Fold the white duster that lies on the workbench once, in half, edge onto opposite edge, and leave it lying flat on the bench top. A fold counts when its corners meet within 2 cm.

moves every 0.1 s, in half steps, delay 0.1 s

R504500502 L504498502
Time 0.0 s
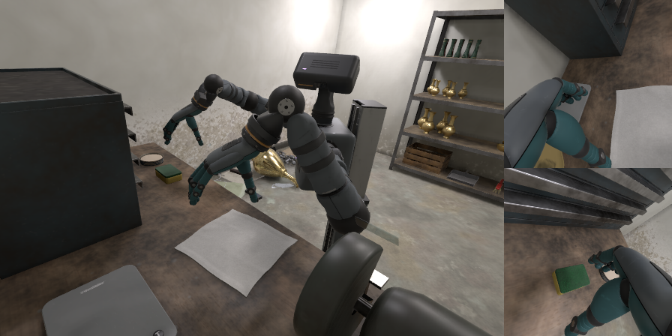C525 R443579475500600500400500504096t515488623i521606624m504606625r487607622l472604602e498553532 L489570373500600500600500496096t515512623i521394624m504394625r487393622l472396602e552574367

R504496502 L504496502
R504490502e500492496 L503488504e500490500
R503480504e499480497 L501478503e500478500
R503470504e499470497 L501470503e500470500
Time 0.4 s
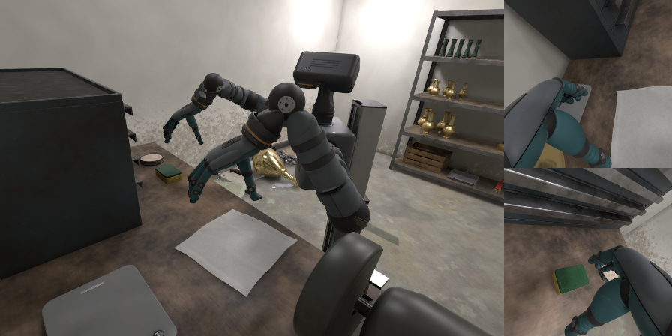C525 R443578475500600500400500504096t515488623i521606624m504606625r487607622l472604602e498552531 L489568373500600500600500496096t515512623i521394624m504394625r487393622l472396602e552573367

R501462503e498464495 L504462502e500464500
R502454501e499458493 L504454502e500456500
R504448502e502454492 L504446502e499448502
R504452502e501458494 L503452504e497452501
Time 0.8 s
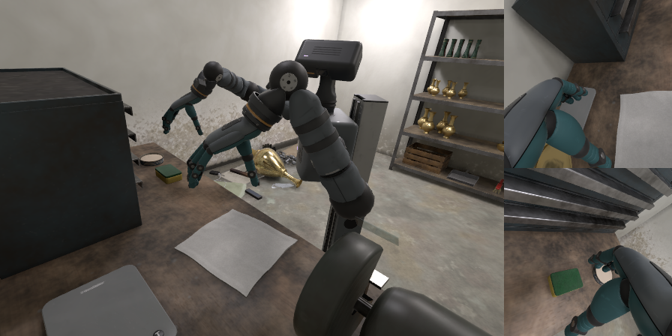C525 R443568475500600500400500504096t515488623i521606624m504606625r487607622l472604602e498544531 L489559373500600500600500496096t515512623i521394624m504394625r487393622l472396602e552565367

R503456504e500460496 L503456504e500458500
R503458504e500460496 L501458503e500458500
R504462502e500462496 L502462501e500462500
R502460501e498462495 L504460502e500462500
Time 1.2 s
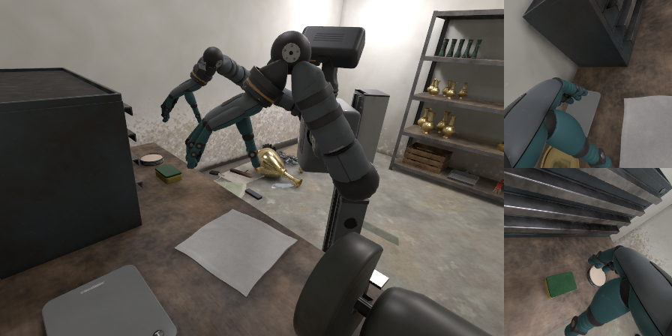C525 R443560475500600500400500504096t515488623i521606624m504606625r487607622l472604602e498534531 L489550373500600500600500496096t515512623i521394624m504394625r487393622l472396602e552554367

R502456501e498460495 L503458504e500458500
R503456504e500458496 L503456504e500456500
R503460504e499462497 L504460502e500460500
R503460504e499462497 L504458502e500460500
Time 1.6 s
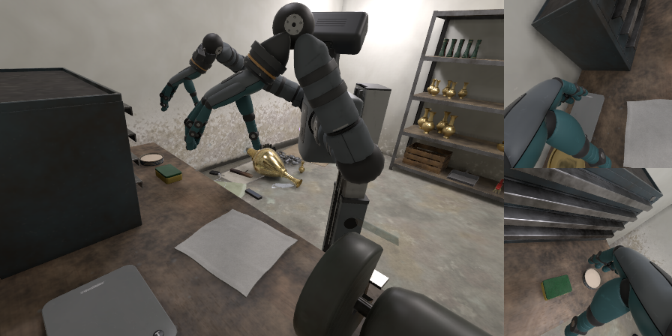C525 R443550475500600500400500504096t515488623i521606624m504606625r487607622l472604602e498525531 L489541373500600500600500496096t515512623i521394624m504394625r487393622l472396602e552545367

R504458502e500460496 L503456504e500458500
R504458502e500460496 L503458504e500458500
R504458502e500460496 L503458504e500458500
R503460504e500460496 L504458502e500460500
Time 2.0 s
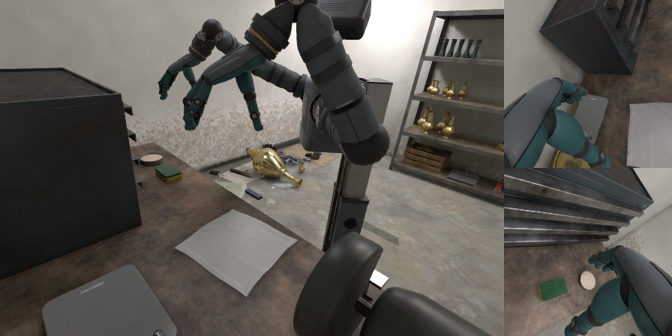C525 R443540475500600500400500504096t515488623i521606624m504606625r487607622l472604602e498516531 L489531373500600500600500496096t515512623i521394624m504394625r487393622l472396602e552536367

R503462504e500462496 L504460502e500462500
R503462504e498464495 L503464504e500462500
R504460502e498462495 L503460504e500460500
R504456502e498460495 L504456502e500456500
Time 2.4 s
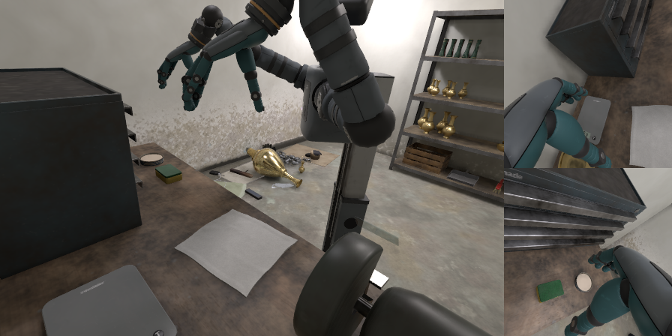C525 R443531475500600500400500504096t515488623i521606624m504606625r487607622l472604602e498507531 L489522373500600500600500496096t515512623i521394624m504394625r487393622l472396602e552527367

R504456502e500458496 L504456502e500456500
R504464502e499462497 L503462504e500462500
R503472504e498468499 L503470504e500470500
R503482504e498478499 L502480501e500480500
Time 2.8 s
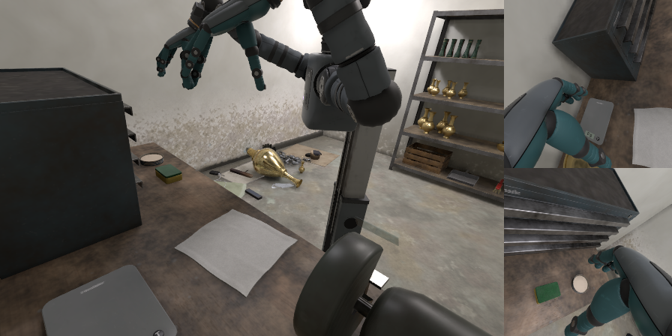C525 R443522475500600500400500504096t515488623i521606624m504606625r487607622l472604602e498497531 L489513373500600500600500496096t515512623i521394624m504394625r487393622l472396602e552518367

R503490504 L502490501
L503496504
hold
hold
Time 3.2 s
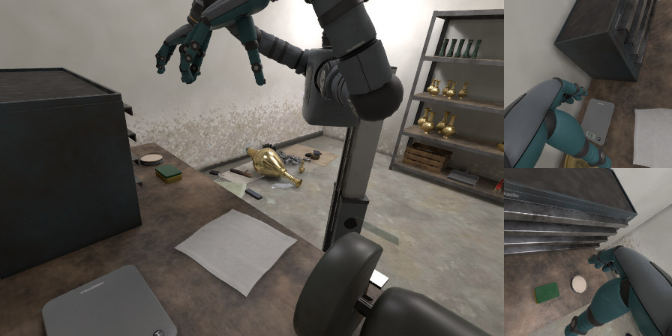C525 R443521475500600500400500504096t515488623i521606624m504606625r487607622l472604602e498494532 L489512373500600500600500496096t515512623i521394624m504394625r487393622l472396602e552516367

hold
L504520515499512502500t500497501i500503501m500504500r500504500l500503502
L503546530498528504500t500491501i500509501m500509500r500510500l500507504
L502566541498544504500t500488501i500511501m500512500r500512500l500509504e508556502
L501576547498554504500t500488500i500512500m500512500r500512500l501509504e513558504
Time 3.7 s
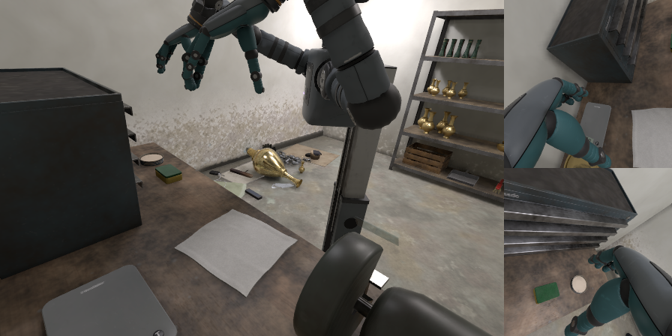C525 R443521475500600500400500504096t515488623i521606624m504606625r487607622l472604602e498494532 L489517376499600500599501486096t515509624i521398625m504398625r488398622l472399604e552521367

L503576548499558506500t500489500i500511500m500512500r500512500l501508503e514554507
L502570546499560506500t500488500i500511500m500512500r500512500l500509502e512548508
L503566544497562505500t500486500i500511500m500512500r500512500l500512501
L501564543497562505500t500488500i500511500m500512500r500512500l500514500
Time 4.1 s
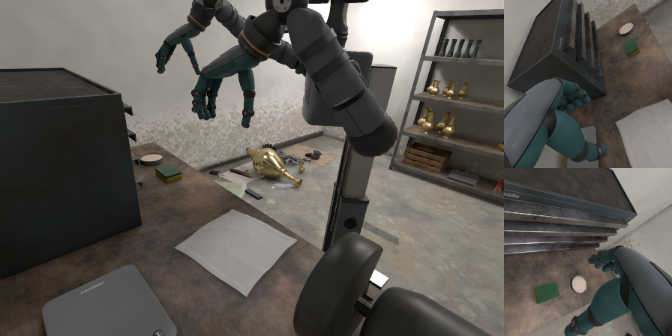C525 R443521475500600500400500504096t515488623i521606624m504606625r487607622l472604602e498494532 L489534386495600499583504445065t515493624i521414626m504414625r488414622l473411609e555533368

L502562541499562506500t500490500i500510500m500510500r500505500l500506500
L503560539499560506500t500492499i500505499m500503499r500505500l500505500
L503560539499560506500t500501500i500502500m500501500r500502500
L503560539499562506500t500501500i500501500r500503500l500503500
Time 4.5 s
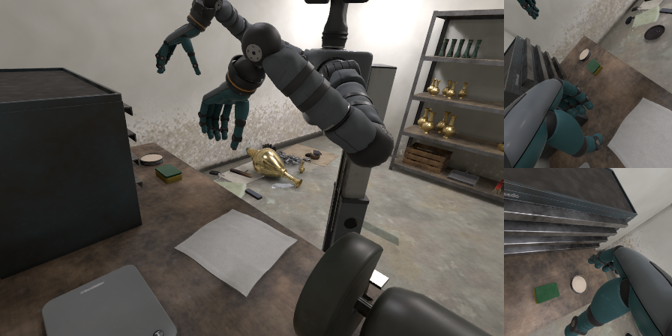C525 R443521475500600500400500504096t515488623i521606624m504606625r487607622l472604602e498494532 L489548395491600501548505413039t515480624i521426625m504426625r488424622l472422609e555538370

L501560538497562505500t501488498i500508499m500505500r500502500
L501556538497558505500t500499500i500502500m500502500e483454489
L503542530500544504500t500492499i500504500m500503500
L504528520500530504500t499505501i500497501m500499500
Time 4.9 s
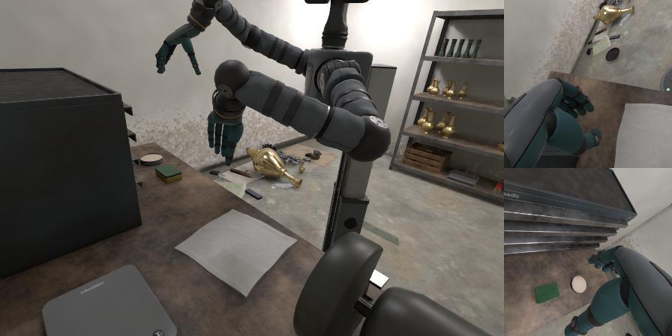C525 R443521475500600500400500504096t515488623i521606624m504606625r487607622l472604602e498494532 L488562403489599505503505400029t516474623i521431625m504428625r488427622l472425609e552533369

L506522516500526504500e484422492
L506522516499522502500i500497500e477374498
L505524513499520502500e472388507
L503528517498526504500
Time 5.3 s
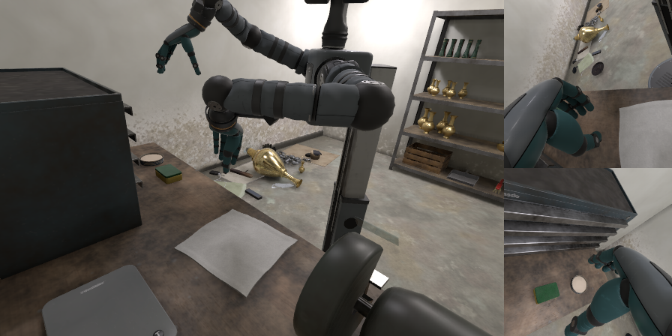C525 R443521475500600500400500504096t515488623i521606624m504606625r487607622l472604602e498494532 L488568407488599507482505402035t515478624i521428626m504427625r488427622l472425609e549516367

L503538526500536504500
R504500502 L503546530500540504500
L502556532499546506500
L502572537499552506500
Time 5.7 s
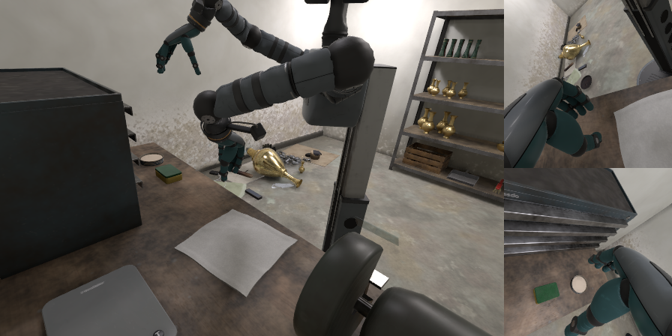C525 R443521475500600500400500504096t515488623i521606624m504606625r487607622l472604602e498494532 L488577412488599509458503409036t515478624i521427625m504427625r488427622l472425609e538504371

L504574533498548504500
L504566524498538504500
L503544512500524504500
L505516504501510503500
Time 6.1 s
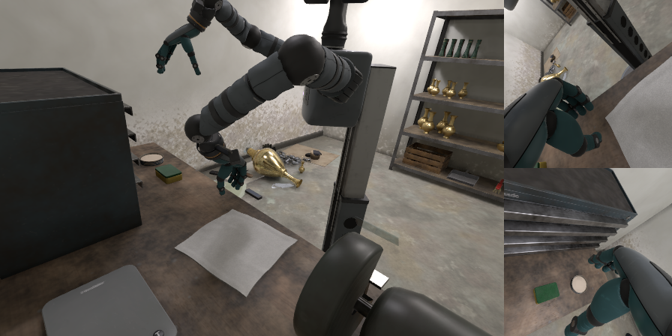C525 R443521475500600500400500504096t515488623i521606624m504606625r487607622l472604602e498494532 L488593419489599512429500430036t515478624i521427625m504427625r488427622l472425609e521505379

hold
hold
hold
hold
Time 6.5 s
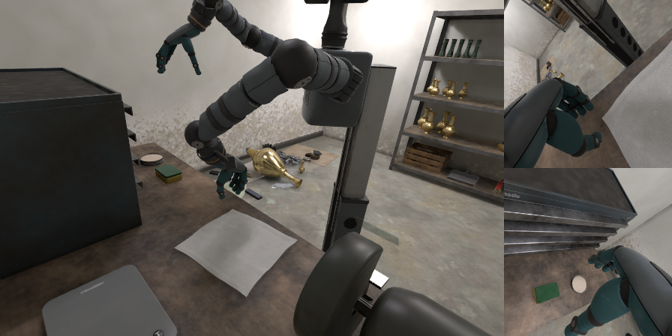C525 R443521475500600500400500504096t515488623i521606624m504606625r487607622l472604602e498494532 L488595419488598513426500433036t515478624i521427625m504427625r488427622l472425609e519506380

hold
hold
L505496503
hold
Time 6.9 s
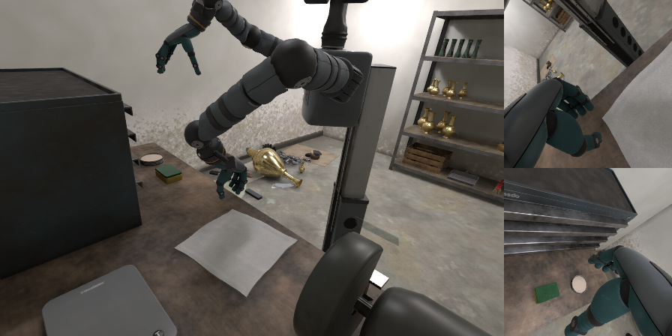C525 R443521475500600500400500504096t515488623i521606624m504606625r487607622l472604602e498494532 L488595419488598513426500433036t515478624i521427625m504427625r488427622l472425609e519506380

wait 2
R503500504
R503506504
R503512504e498516495 Le497504505
R503518504e498524495 Le501510503
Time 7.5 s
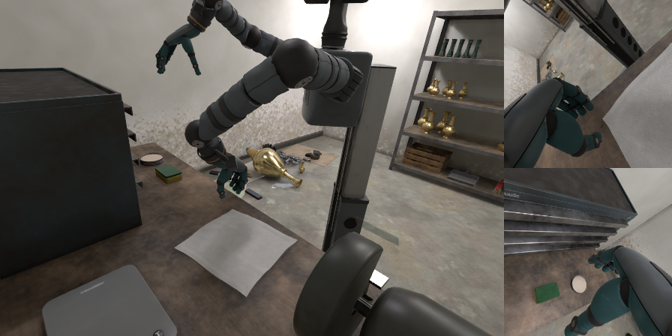C525 R443521475500600500400500504096t515488623i521606624m504606625r487607622l472604602e498495532 L488595419488598513426500433036t515478624i521427625m504427625r488427622l472425609e520506380

R504522502e500526496 L501496503e504516500
R504528502e500530496 Le507518499
R504532502e500536496 L504498502e510522498
R504534502e500538496 Le510524498
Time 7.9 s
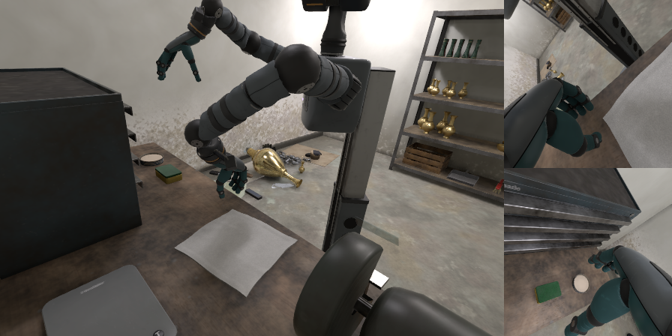C525 R443527475500600500400500504096t515488623i521606624m504606625r487607622l472604602e498500532 L488595419488598513426500433036t515478624i521427625m504427625r488427622l472425609e521509379

R505536503e500540496 Le510524498
R503540504e499542497 Le509526500
R503540504e499542497 Le509528500
R503540504e500542496 Le509528500
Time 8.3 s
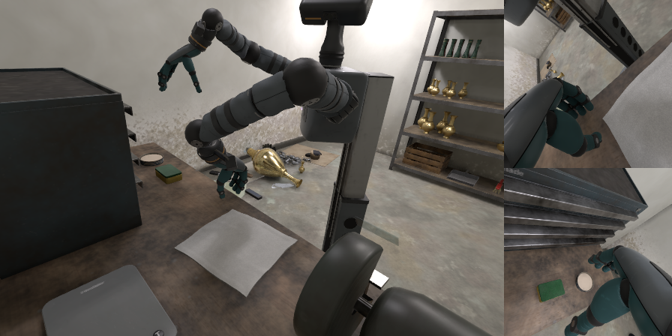C525 R443535475500600500400500504096t515488623i521606624m504606625r487607622l472604602e498509532 L488595419488598513426500433036t515478624i521427625m504427625r488427622l472425609e525514378

R504538502e500542496 Le506528501
R504536502e498540495 Le506528501
R504532502e500536496 Le504524502
R503528504e500532496 Le501522503
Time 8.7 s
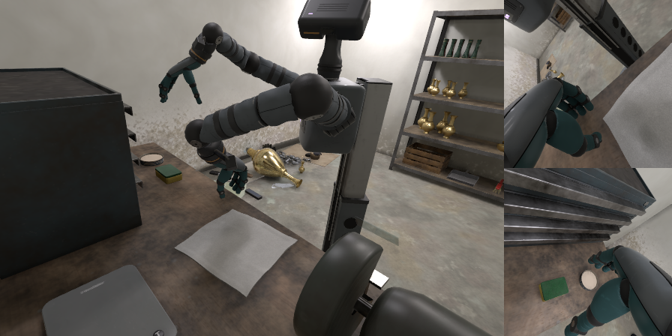C525 R443543475500600500400500504096t515488623i521606624m504606625r487607622l472604602e498518532 L488594419488598513426500433036t515478624i521427625m504427625r488427622l472425609e528520378

R503524504e499526497 Le501518503
R504518502e499520497 L502500501e499514502
R504512502e499516497 Le496510503
R504508502
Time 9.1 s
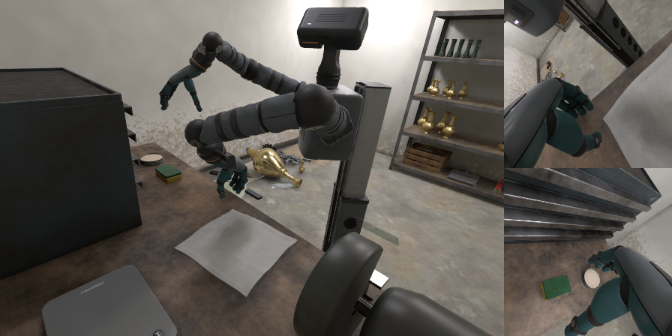C525 R443549475500600500400500504096t515488623i521606624m504606625r487607622l472604602e498523532 L488594419488598513426500433036t515478624i521427625m504427625r488427622l472425609e530524377

L503500504
hold
hold
hold
L504518502495492496500
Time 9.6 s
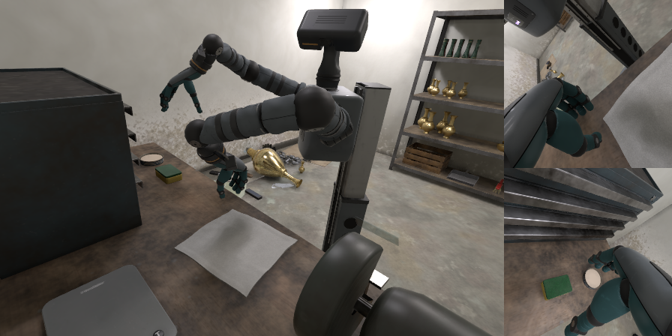C525 R443551475500600500400500504096t515488623i521606624m504606625r487607622l472604602e498524532 L488595419488598513426500433036t515478624i521427625m504427625r488427622l472425609e530525377

L501536503491486491500
L500544504488480488500
L500546504487476485500
L502546505490480488500
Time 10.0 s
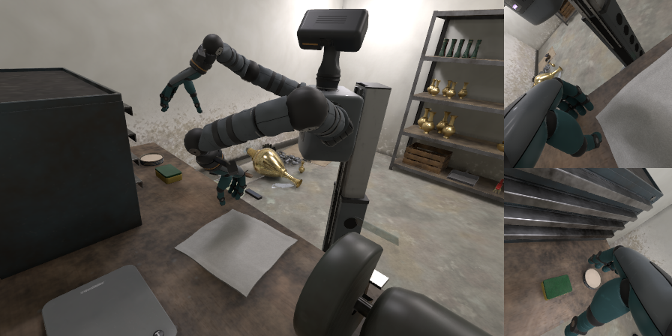C525 R443551475500600500400500504096t515488623i521606624m504606625r487607622l472604602e498524532 L488601419493600506433500426036t515478624i521427625m504427625r488427622l472425609e526525379

L503544504493486492500
L502538501
L502528501
L504518502
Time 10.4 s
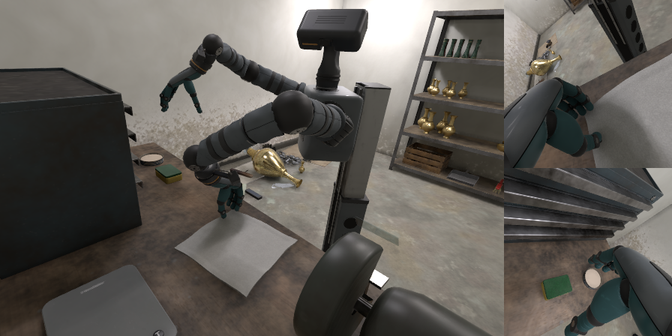C525 R443551475500600500400500504096t515488623i521606624m504606625r487607622l472604602e498524532 L488611419500600500442500419036t515478624i521427625m504427625r488427622l472425609e521528381

L504510502
L502508501
hold
Lt501500500m500499501
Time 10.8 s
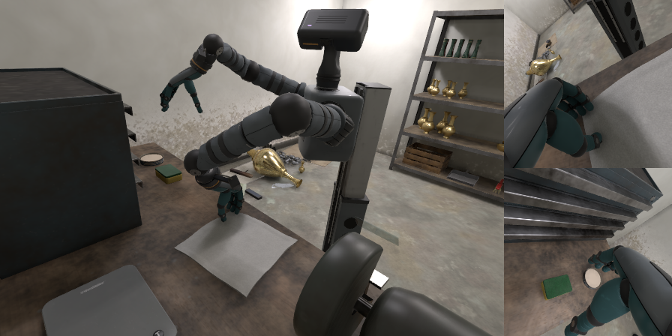C525 R444551475500600500400500504096t515488623i521606624m504606625r487607622l472604602e498524531 L488613420500600500441500419036t515479624i521428625m504428625r488427622l472425609e520529381

hold
Lt500497500i500502500m500502501r500503500l500503500
L501506498t500492500i500508500m500507500r500509500l500509500
L500504496t500488500i500511500m500512500r500512500l500512500
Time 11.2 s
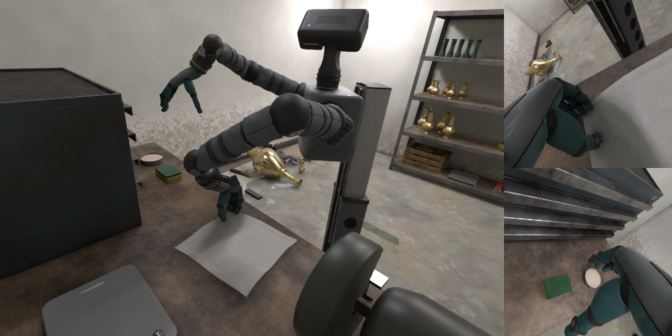C525 R443551475500600500400500504096t515488623i521606624m504606625r487607622l472604602e498524531 L488613420500600501441500419035t515478624i521428625m504429625r488429622l472427609e520529382

L500504496t500488500i500512500m500512500r500512500l500512500
L500504496m500507500r500504500l500504500
L500504496t501485495i499508497m500503498r500504500l500504500
L500504496t503470487i499516494m500507497r500505500l500505500
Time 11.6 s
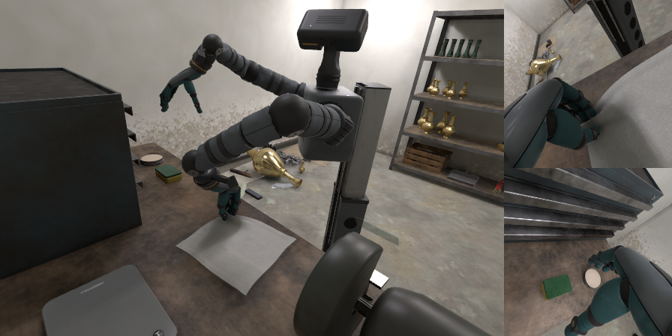C525 R443551475500600500400500504096t515488623i521606624m504606625r487607622l472604602e498524531 L487613419500600500441500419011t515467625i521440625m504441625r488440622l472438609e520529381

L500504496t505464481i499520492m500510496
R503498504 L500502496
L500502496i499518492
L501502494t504473486i498517493r500502500l501502500
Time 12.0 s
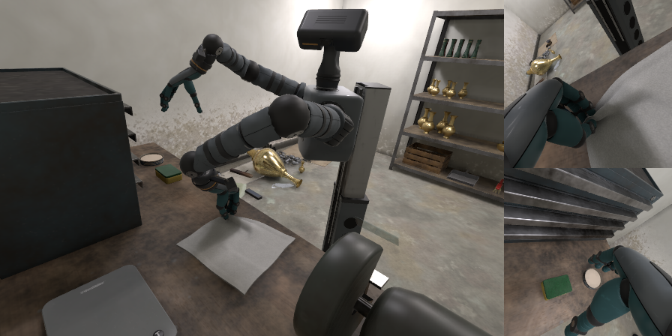C525 R443551475500600500400500504096t515488623i521606624m504606625r487607622l472604602e498524531 L486613418500600501442500419000t516458622i522443625m504443624r488445622l472444609e520530382

L501502494t503477489i497515494m501507498
L501502494t502480491i496513495r500503500l500502500
L498502495t501484494i498512496m500506499l500502500
L497502496t501488496i499510497m500505499
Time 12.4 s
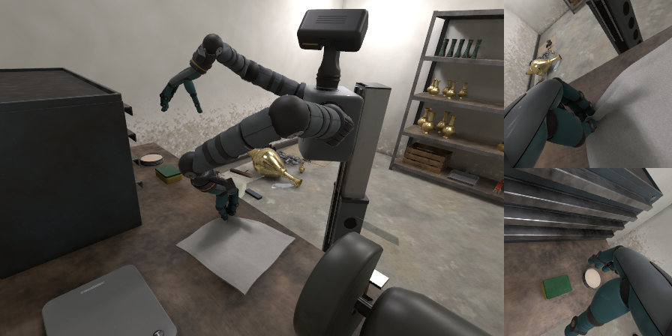C525 R443551475500600500400500504096t515488623i521606624m504606625r487607622l472604602e498524531 L486613416500600501441501419000t515458622i521443625m504444624r488448622l472446609e519530381

L499504497t501490497m500504499
L501504498t501493498i499508498r500501500l500501500
Lt501496498i499506498m500503499
L501502498t500498499i499505498
L501492498t500499500i499504499m500502500r500501500
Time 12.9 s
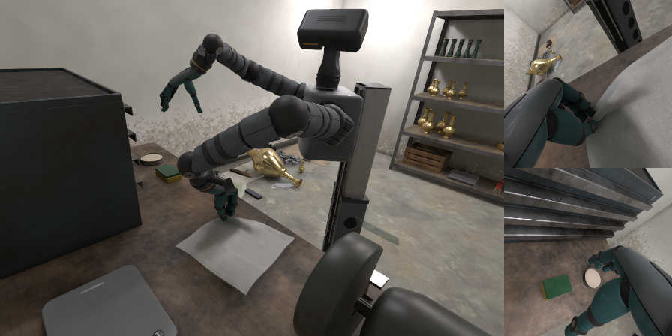C525 R443551475500600500400500504096t515488623i521606624m504606625r487607622l472604602e498524531 L485613416500600501441501419001t515459623i521443626m504444625r488449622l472447609e519530382

L501480498t500499500
L501466498e505482504
L498456495497500501500t500499500i500503499l500501500
L494452490
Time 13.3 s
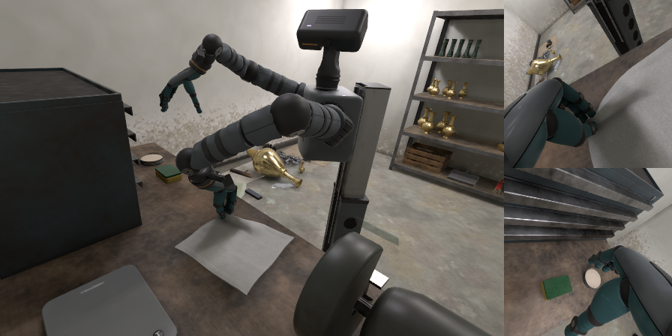C525 R443551475500600500400500504096t515488623i521606624m504606625r487607622l472604602e498524531 L485609415500600500442500419002t515461624i521444626m504444626r488450622l472447609e521528381

L488454483496500503500t500499500
L485462477
L483472476497500501500t500499500
L489484486
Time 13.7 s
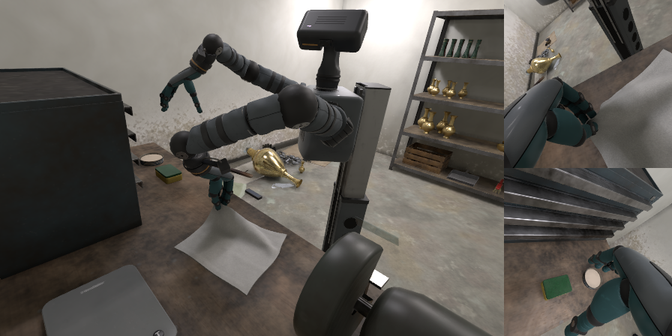C525 R443551475500600500400500504096t515488623i521606624m504606625r487607622l472604602e498524531 L482601412498600498441498419003t515462624i521444626m504445626r488450622l472448609e523525381

hold
hold
Lr500501500
hold
Li500502500
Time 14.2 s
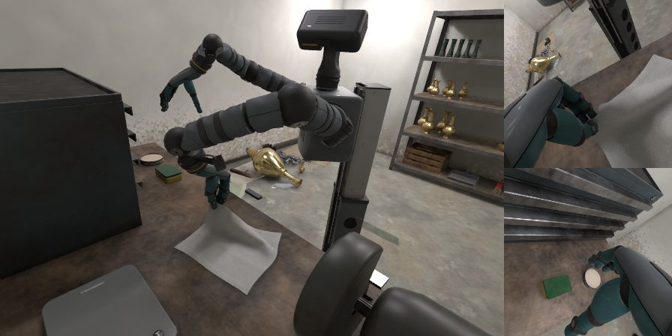C525 R443551475500600500400500504096t515488623i521606624m504606625r487607622l472604602e498524531 L480598409498600498441497419003t515463625i521444626m504445626r488451622l472448609e522524382

L496500494
L486500480497500501500
L476506468496500503500l500501500
L472518462496500505500
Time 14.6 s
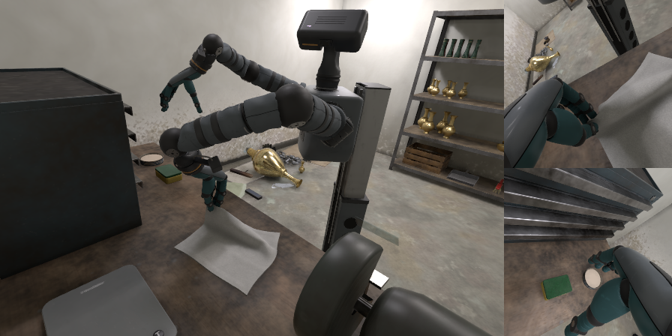C525 R443551475500600500400500504096t515488623i521606624m504606625r487607622l472604602e498524531 L477598405498600497441496419003t515463625i521445626m504445626r488451622l472448609e521525383

L473526464496498505500
L478530472495498502500
L486530480496500503500
L493526488496500503500
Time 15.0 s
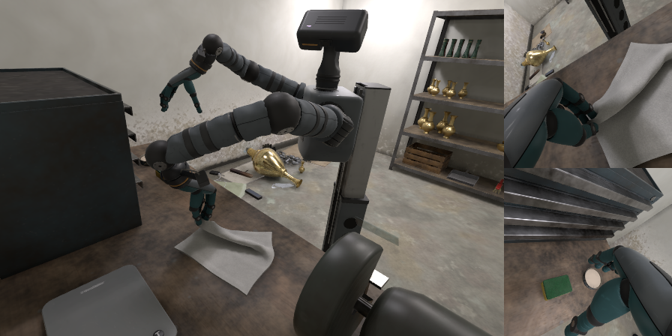C525 R443551475500600500400500504096t515488623i521606624m504606625r487607622l472604602e498524531 L472604398496600494442493419003t515463625i521445626m504445626r488451622l472449609e516529385

L498518495
hold
L502500501
hold
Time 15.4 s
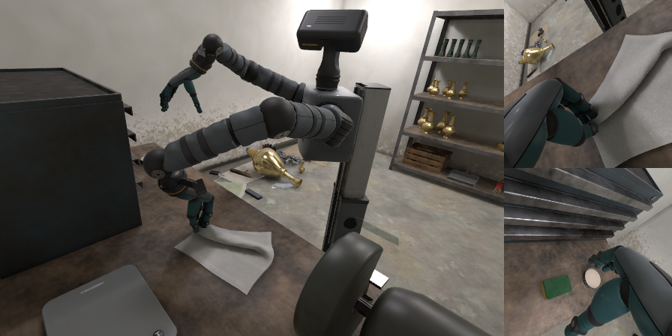C525 R443551475500600500400500504096t515488623i521606624m504606625r487607622l472604602e498524532 L470608396495600493442491419003t515463625i521445626m504445626r488451622l472449609e514531385

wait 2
Lt500500499i500499500m500499500r500497500l500497501
Lt500508500i500491500m500491500r500492500l499488501
Lt500514500i500485500m500487500r500481501l499481501
Lt500514500i500485500m500486500r500479500l501480499
Lm500490500
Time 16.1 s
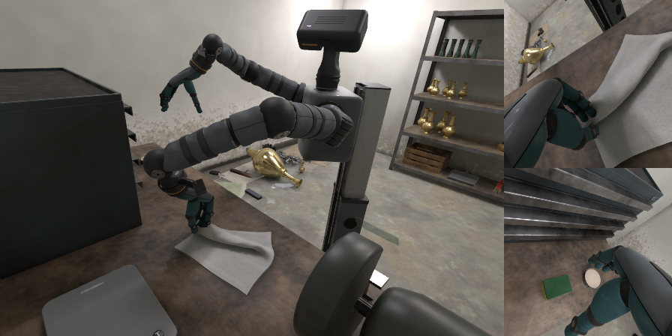C525 R443551475500600500400500504096t515488623i521606624m504606625r487607622l472604602e498524532 L470608396495600493442491419018t515470625i521437626m504437625r487443622l471439610e514531385

Ll501493499
hold
hold
hold
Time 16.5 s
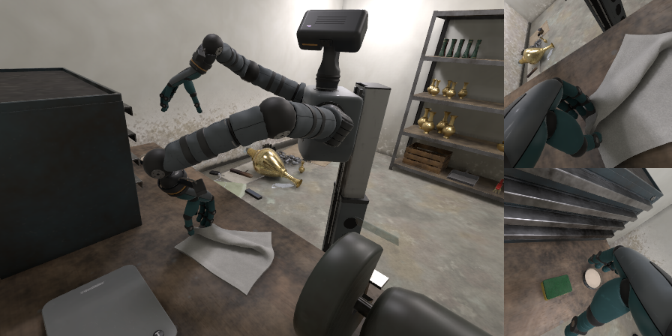C525 R443551475500600500400500504096t515488623i521606624m504606625r487607622l472604602e498524532 L470608396495600493442491419036t515479624i521428626m504427626r488427622l472425609e514531385

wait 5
L508486502
L513468502
L531456500500496500500e529476485
L555454498503488499500e557472470
